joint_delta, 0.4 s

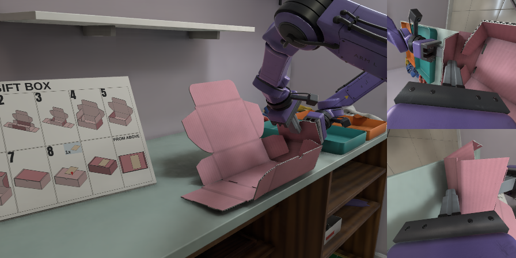R joints 116 44 27 92 35 -57 -17, 523 -155 856, 4 88 -47, 3 47 88, 0. L joints 117 9 49 82 6 -41 27, 526 -111 920, -4 -70 -71, 3 71 -70, 0. Torso joints 680. Base. Camera 50 878 1166, 64 -73 -23, -75 -67 2

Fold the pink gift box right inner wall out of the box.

R482508513494511489490500 L516441493464505490542501 B500500500
